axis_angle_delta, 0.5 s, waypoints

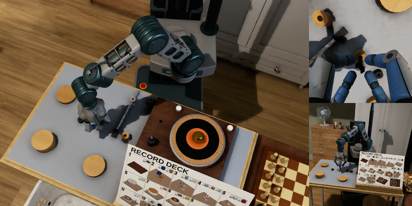R 441 -306 849, 0 0 -100, -26 -97 0, 32, tips 0 -25 158, 25 0 157, 0 26 157, -25 0 157. Base. Camera 950 -46 2053, -45 -2 -89, -7 100 1

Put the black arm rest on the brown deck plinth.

position: 0.0 0.0 0.0; rotation: -0.51 -0.61 0.61 0.1; gripper: 1.7; thumb: 0.0 1.0 0.0; index: -0.8 0.0 0.1; middle: 0.0 -0.8 0.0; ring: 0.8 0.0 0.1
base: 0.0 0.0 0.0
